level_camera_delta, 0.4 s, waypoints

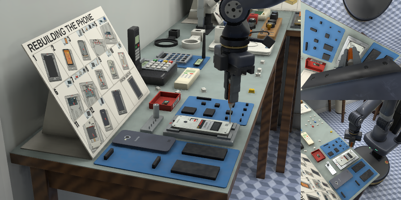R 194 442 1050, 0 100 0, 39 0 -92, 13. Base. Camera 537, -1 39 92, 100 2 0

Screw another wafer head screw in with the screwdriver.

R501498499500427500487 B500500500
